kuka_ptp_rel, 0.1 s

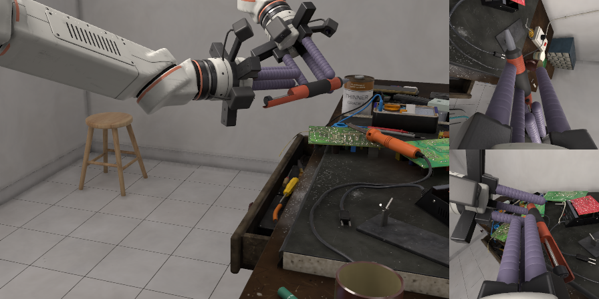R joints 110 10 61 89 -25 35 -82, 756 224 1169, 70 72 -6, 66 -60 46, 10. L joints 144 17 -1 85 65 -41 6, 808 249 1154, 62 -51 -60, 46 -38 80, 37. Torso joints 755. Camera 928 -655 1347, -30 90 -33, 95 32 0

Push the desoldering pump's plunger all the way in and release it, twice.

R: PTP_REL {A1 0.95, A2 1.48, A3 0.12, A4 2.81, A5 0.73, A6 1.15, A7 -1.40}
L: PTP_REL {A1 0.10, A2 -0.03, A3 0.01, A4 0.12, A5 0.01, A6 0.07, A7 -0.04}
L: GRIP(28.0)
